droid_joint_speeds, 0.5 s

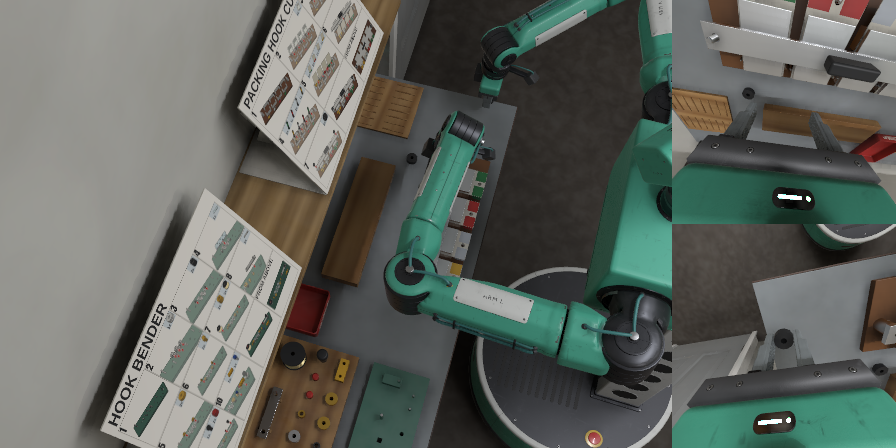R joints 75 79 -93 120 78 -76 42, 440 -417 53, 0 0 -100, -1 100 0, 27. L joints 83 0 -94 93 -114 88 -84, 524 -142 109, 29 1 -96, -1 100 1, 78. Torso joints 599. Base. Camera 387 742 1755, 17 -38 -91, -95 -31 -4

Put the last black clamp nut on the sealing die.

[0.00, 0.00, 0.00, 0.00, 0.00, 0.00, 0.00, 0.91, -0.20, -0.45, 0.09, -1.16, 0.38, -0.12, -0.72, 0.29, 0.000, 0.000, 0.000, 0.000]
